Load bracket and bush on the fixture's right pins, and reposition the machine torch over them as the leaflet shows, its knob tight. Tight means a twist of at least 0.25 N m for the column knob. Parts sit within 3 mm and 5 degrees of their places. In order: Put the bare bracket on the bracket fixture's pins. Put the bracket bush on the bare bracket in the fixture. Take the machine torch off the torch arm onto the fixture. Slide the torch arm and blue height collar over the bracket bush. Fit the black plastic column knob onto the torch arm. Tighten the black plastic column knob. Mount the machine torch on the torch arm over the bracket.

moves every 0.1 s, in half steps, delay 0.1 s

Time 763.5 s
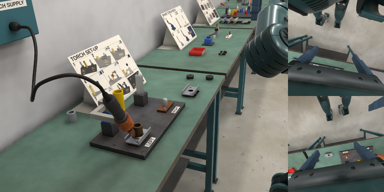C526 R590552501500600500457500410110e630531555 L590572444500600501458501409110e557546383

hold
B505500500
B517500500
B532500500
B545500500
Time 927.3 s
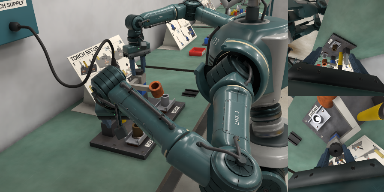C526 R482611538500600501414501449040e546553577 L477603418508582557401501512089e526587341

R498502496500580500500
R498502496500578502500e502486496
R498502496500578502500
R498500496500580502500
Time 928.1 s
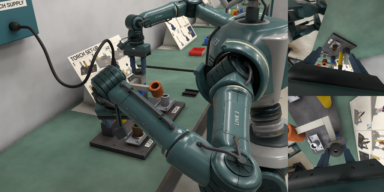C526 R483611538501600500418501557040e546549576 L477603418508582557401501512089e526587341

hold
hold
R497500496500516502500
R497502496500536502500e500490496
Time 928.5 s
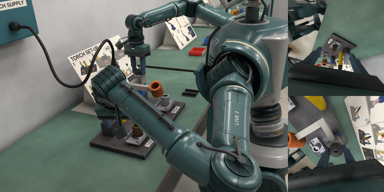C526 R483611538501600500425500566040e546549576 L477603418508582557401501512089e526587341

R497502496500556502500
R496502498500572502500
R496502498500578502500
R498502500500580502500
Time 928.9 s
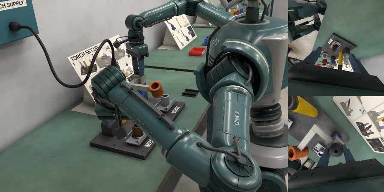C526 R483611537500600500461500592041e546546575 L477603418508582557401501512089e526587341

R500502500498582500495e501484494
R500502500500582500500
R498500500500582500500
R498500498500580500500
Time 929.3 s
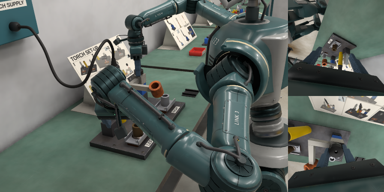C526 R483611537500600500512500599041e547544574 L477603418508582557401501512089e526587341

R500500498500566500500
R500500498500548500500
R500498498500526500505
hold
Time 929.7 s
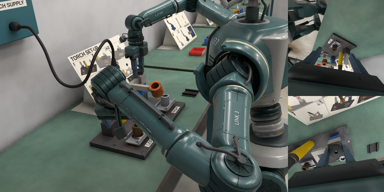C526 R483611537500600500558500581041e547542573 L477603418508582557401501512089e526587341

hold
hold
hold
R498498498500502502492
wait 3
R498500500500508500500
R498500500500514500500
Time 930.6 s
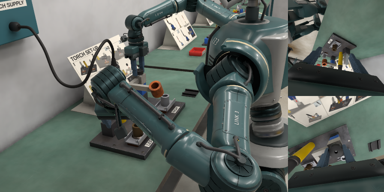C526 R483611537500600500560500580040e547542573 L477603418508582557401501512089e526587341

R498500500500522502500
R498500500500528502500
R500500498500530500500
R500500498500528500500
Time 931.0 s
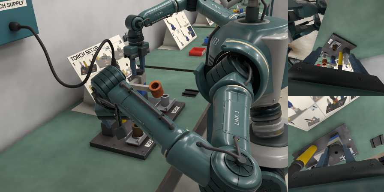C526 R483611537499600500573500569041e547541573 L477603418508582557401501512089e526587341

R498500498500524500500
R498498498500518500500
hold
hold
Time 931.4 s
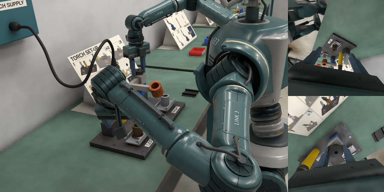C526 R483611537499600500580500559041e547541572 L477603418508582557401501512089e526587341

R498498496500502500515
hold
hold
hold
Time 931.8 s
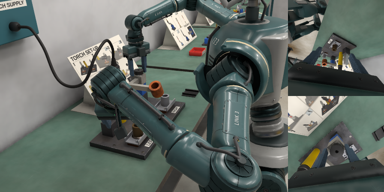C526 R483611536499600500581500559056e547541572 L477603418508582557401501512089e526587341

hold
hold
R502498500500496500500
R502494502500490500503
R500488502500484500500
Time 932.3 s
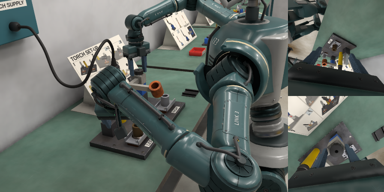C526 R483610536499600500579500561059e547540572 L477603418508582557401501512089e526587341

R500484502500476500500
R500480500500470500500
R500476500500466500500e506490499
R502476500500464500500
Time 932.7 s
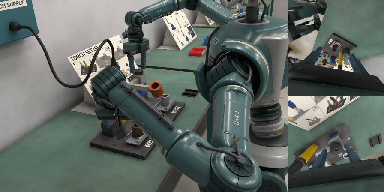C526 R483607537499600500566500575059e547540573 L477603418508582557401501512089e526587341

R504480498500466500503
R506486497500466500500
R508488497500464500500
R508490497500464500500
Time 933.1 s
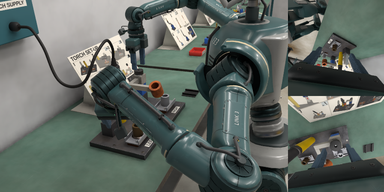C526 R484602536499600500544500590062e549539573 L477603418508582557401501512089e526587341

R508490497500464498500
R508492497500464498500
R508492497500464500500
R510492497500466500500
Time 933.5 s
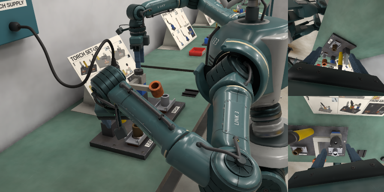C526 R486600536500600500514500599062e550540574 L477603418508582557401501512089e526587341

R508490499500466500503
R506490499500464500500
R508492497500464500500
R509492495500466500500
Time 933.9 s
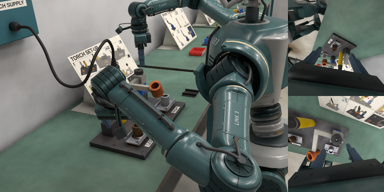C526 R488598536500600500490500600065e551540575 L477603418508582557401501512089e526587341

R508492497500466500500
R508490497500464498500e506496501
R511490495500464498500e504494498
R509490493504466498500
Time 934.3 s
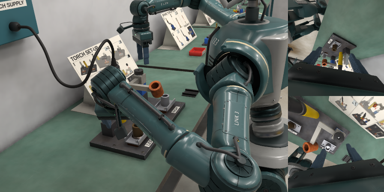C526 R490596535500600500464500593065e552540576 L477603418508582557401501512089e526587341

R509492493506466497500
R507496493509466495500
R507496491509466493500
R507494489509466493500
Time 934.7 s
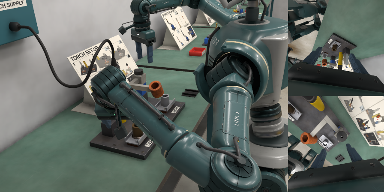C526 R491595534502600506441497581065e551539575 L477603418508582557401501512089e526587341

R507494491511466495500
R507496491511466495500
R507494491511468495500
R507494491509468495500
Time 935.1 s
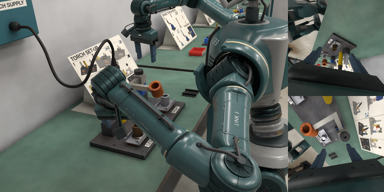C526 R493593531504599515420494560065e548538571 L477603418508582557401501512089e526587341

R507496491509466493500
R505496491511466493500
R505494491511466495500
R505494489511466495500e496486485
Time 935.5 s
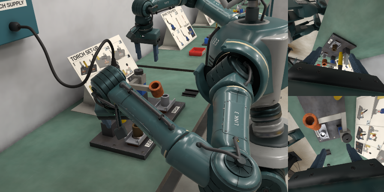C526 R494592529503597524407494537065e546537569 L477603418508582557401501512089e526587341

R507494491511468495500
R505494491511468495500
R505494491509466493500
R505494491511466493500
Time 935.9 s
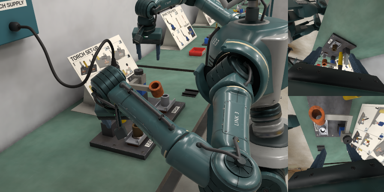C526 R495591527500595532401497511065e544535566 L477603418508582557401501512089e526587341

R501496488510468497500
R498498484512468499500
R494498481514468502500
R489500476514468504500
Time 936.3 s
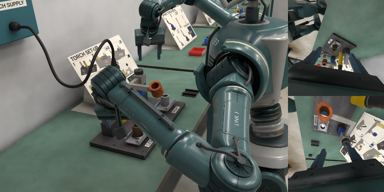C526 R495590524494592539401498490065e543534564 L477603418508582557401501512089e526587341

R485502474515470508500
R481504474515470510500
R481504474515470510500
R481504474515470510500
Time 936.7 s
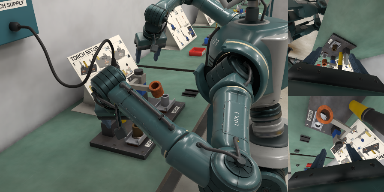C526 R491591518477585546407495463065e539532557 L477603418508582557401501512089e526587341

R479504471517470510500
R479504471517470510500e489488471
R481504472515470510500e491488473
R482502470515470510500
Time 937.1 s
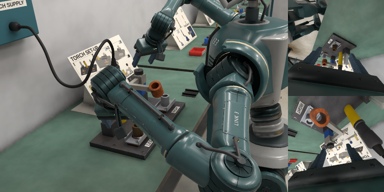C526 R487591512461578549417494445065e537530552 L477603418508582557401501512089e526587341

R482502470515470510500
R480504469515470510500
R480504469517470510500
R478506469517470512500
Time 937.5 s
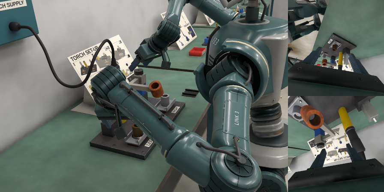C526 R482592505445569547432496427065e535529547 L477603418508582557401501512089e526587341

R473508471515472512500
R469514474513476512500
R464518480513478512500
R461520485511482511500
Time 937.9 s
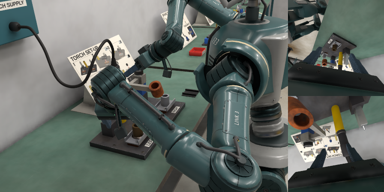C526 R476594499430558542448500414065e533529542 L477603418508582557401501512089e526587341

R465520488509486511500
R475516491507490509500
R485510494503494504500
hold
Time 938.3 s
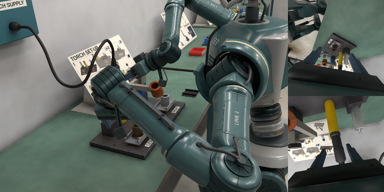C526 R469598497423550538457502410065e529532538 L477603418508582557401501512089e526587341

R498502498500498500500
R500500500
hold
hold
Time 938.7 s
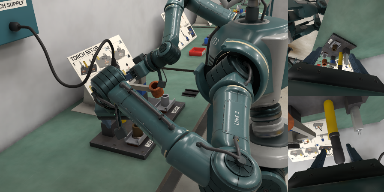C526 R469598497422550538458502409065e529532538 L477603418508582557401501512089e526587341

hold
R496502502
R492506503500500500497
R485510506
R479514510500500502497
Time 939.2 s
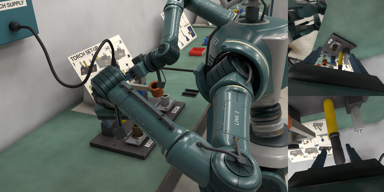C526 R467600497422550538458502409062e529533538 L477603418508582557401501512089e526587341

R474518513
R472520513498500500497
R470520515
R470518515500500500497
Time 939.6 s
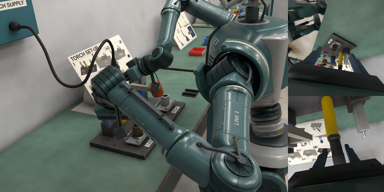C526 R462603500422550538457501410056e528536539 L477603418508582557401501512089e526587341

R474518515
R478516511
R485512508
R491508507
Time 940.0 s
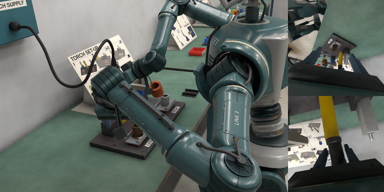C526 R456607503422550538457502410053e526540540 L477603418508582557401501512089e526587341

hold
hold
hold
R500500500500500502460
R500500500500500502460
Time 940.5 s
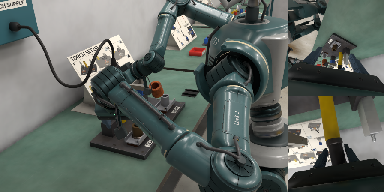C526 R456608503422550538457502410053e526540540 L477603418508582557401501512089e526587341

R500500500500500500460
R500500500500502498462
hold
hold
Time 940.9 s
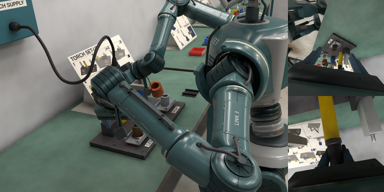C526 R456608503422550538457502410036e526540540 L477603418508582557401501512089e526587341

hold
hold
hold
hold
R500496502498500500500
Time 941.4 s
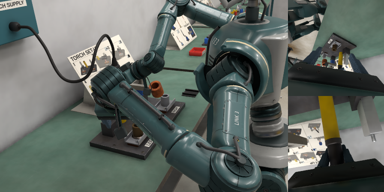C526 R456608503422550538457502410036e526540540 L477603418508582557401501512089e526587341

R500488502496500500500
R500476502
R500464502494500501500
R502452502492500499500
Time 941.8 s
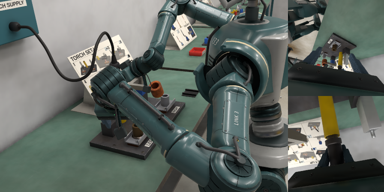C526 R456604504422551537457500410036e528538542 L477603418508582557401501512089e526587341

R502446502494500499500
R500442502496500500500
R498440500
R498434500
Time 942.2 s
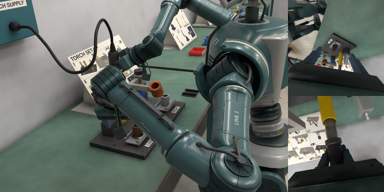C526 R455592504423553535457498410036e532532544 L477603418508582557401501512089e526587341

R500428498
R502426498
R502428498
R504436497498498500500
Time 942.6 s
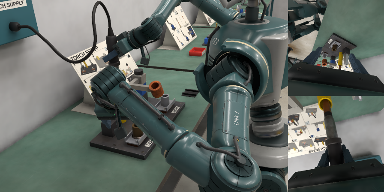C526 R456578504423553535457498410036e536527545 L477603418508582557401501512089e526587341

R507444493500496498500
R511458489503490494500
R518472482507484493500
R525490475509478491500
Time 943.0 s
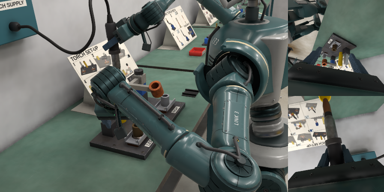C526 R457568502423555532463501407036e540523546 L477603418508582557401501512089e526587341

R530500471510474487500
R532504472510472485500
R532506472510472485500e513492508
R532506470512472487500
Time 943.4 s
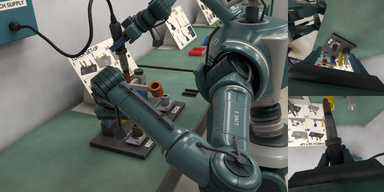C526 R464569495424561520485513402036e543520548 L477603418508582557401501512089e526587341

R532504468512472487500
R532504470510472487500
R532504470510470485500
R534504470512470485500
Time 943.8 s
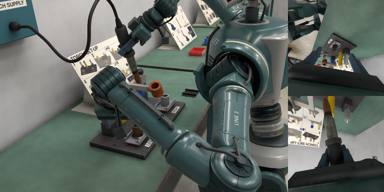C526 R471571488427568510508523403036e544520549 L477603418508582557401501512089e526587341

R534506472512472487500
R534506472510472487500
R533506474510472487500
R531508478509474489500
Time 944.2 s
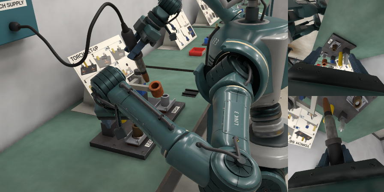C526 R477572483433574503528528408036e544520550 L477603418508582557401501512089e526587341

R528512483509478491500
R523516493505484493500
R518520502502490496500
R511520507502494498500
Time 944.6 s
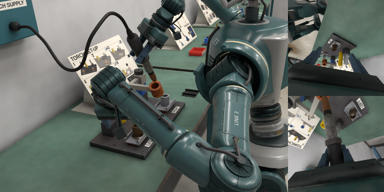C526 R483576480438578498542531414036e544521551 L477603418508582557401501512089e526587341

R509516509
R505512507
R503508504
hold
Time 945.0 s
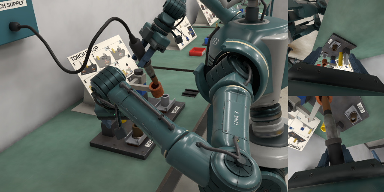C526 R484580482438579498543531415036e544523553 L477603418508582557401501512089e526587341

hold
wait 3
R504496498
hold
hold
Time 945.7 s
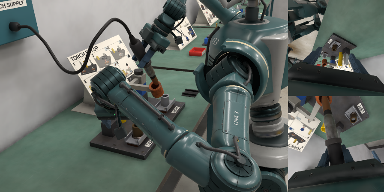C526 R484580482438579498543531415036e544523553 L477603418508582557401501512089e526587341

hold
R500498500500496502500
hold
R502498500500496504500
R502500500499496506500
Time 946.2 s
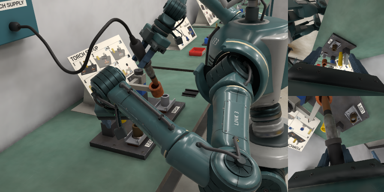C526 R484581482438578497543532415036e544523554 L477603418508582557401501512089e526587341

R503504504499496506500e507498507
R505508507499496506500e507500509
R507512509500496504500e505504511
R509518509e503506510
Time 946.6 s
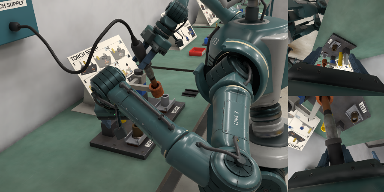C526 R484583483434575496543533416036e545524555 L477603418508582557401501512089e526587341

R509520511
R509520511
R508520513
R509520511
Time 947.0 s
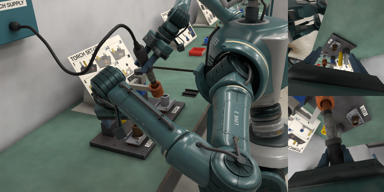C526 R486588486434575496543533416036e545526558 L477603418508582557401501512089e526587341

R507516511
R507514511
R505510507
R505504505
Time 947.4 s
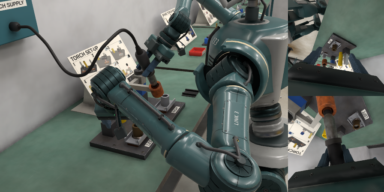C526 R487592488434575496543533416036e545527559 L477603418508582557401501512089e526587341

R504500500
hold
hold
hold
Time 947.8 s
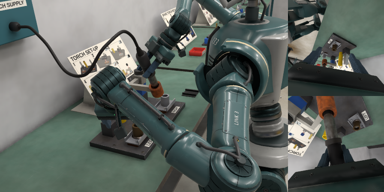C526 R487593489434575496543533416036e545528560 L477603418508582557401501512089e526587341

R504498500
R504500500500496502500
R504504502
R506510503
R507512505
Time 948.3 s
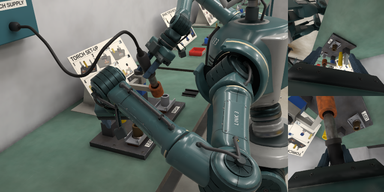C526 R487594489434575495544533416036e545528561 L477603418508582557401501512089e526587341

R509514507
R509516509
R509518511
R511520511
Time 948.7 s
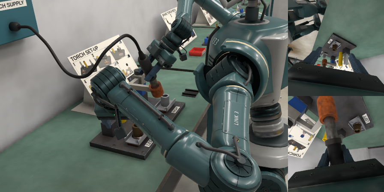C526 R488598491433574495544533416036e544531562 L477603418508582557401501512089e526587341

R511520511
R511520511
R511520511e502506504
R511520511e502506502
